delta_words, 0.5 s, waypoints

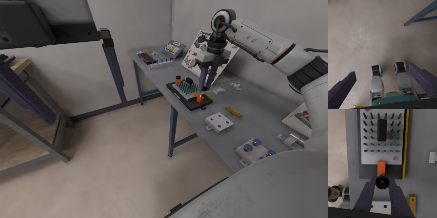R 200 292 468, 0 100 0, 95 0 33, 30. L -159 153 175, 0 100 0, 90 0 44, 128. Base. Head -26 43. Camera 402, 0 68 73, 100 0 0

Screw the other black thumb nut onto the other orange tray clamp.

R left 5 down 6 away 5 ccw 3 close 30 L right 0 B500500500 E501500
